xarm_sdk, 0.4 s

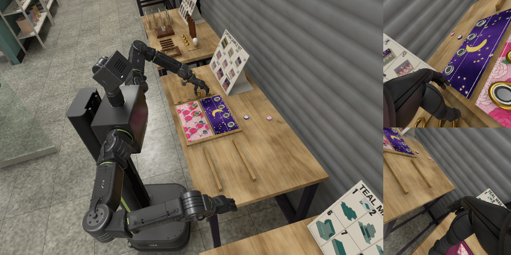R 470 -420 198, 0 0 -100, 82 57 0, 81, tips 13 -10 103, 18 89 104, 3 89 105, -11 90 102, -24 88 86. L 379 492 37, 1 -1 -100, -100 8 -1, 53, tips 13 -6 105, 20 -72 105, 5 -72 105, -8 -34 56, -18 -33 50. Base. Camera 499 -860 1065, -12 71 -70, 99 4 -13
right.set_servo_cartesian([469.8, -420.4, 197.8, 180.0, -0.1, 124.4])
right.set_gripper_position(850)
right.move_thumb(12.6, -10.3, 103.3)
right.move_index(17.7, 89.0, 104.3)
right.move_middle(3.3, 89.5, 105.3)
right.move_ring(-10.5, 89.9, 102.2)
right.move_little(-23.7, 87.9, 85.8)
left.set_servo_cartesian([378.6, 491.6, 36.8, -179.2, -0.3, -94.6])
left.set_gripper_position(564)
left.move_thumb(12.7, -6.3, 104.9)
left.move_index(20.1, -72.4, 105.4)
left.move_middle(5.3, -72.4, 105.3)
left.move_ring(-8.4, -33.9, 55.7)
left.move_little(-17.9, -32.9, 50.0)
base.move(0.0, 0.0, 0.0)

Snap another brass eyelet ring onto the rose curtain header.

right.set_servo_cartesian([469.6, -420.1, 197.9, 180.0, -0.1, 124.4])
left.set_servo_cartesian([395.8, 603.5, 36.1, -178.6, 0.1, -88.1])
left.move_thumb(12.8, -6.4, 104.9)
left.move_index(20.1, -72.6, 105.4)
left.move_middle(5.3, -72.5, 105.3)
left.move_ring(-8.5, -33.7, 56.4)
left.move_little(-17.9, -32.9, 50.9)
base.move(0.1, 0.0, 0.0)
